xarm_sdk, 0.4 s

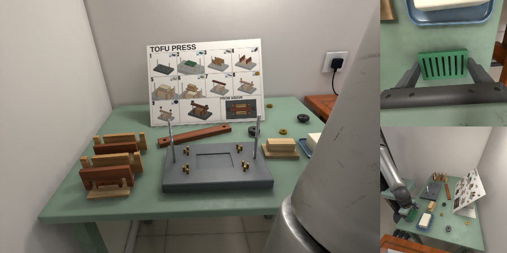R 360 -273 783, 0 0 -100, -1 -100 0, 89. Base. Camera -23 82 1156, 87 2 -50, -1 -100 -6
arm.set_servo_cartesian([359.6, -273.0, 783.1, 179.8, 0.0, -0.4])
arm.set_gripper_position(689)
base.move(0.0, 0.0, 0.0)

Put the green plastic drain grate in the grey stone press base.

arm.set_servo_cartesian([359.7, -268.7, 841.6, 179.8, -0.1, -0.4])
arm.set_gripper_position(652)
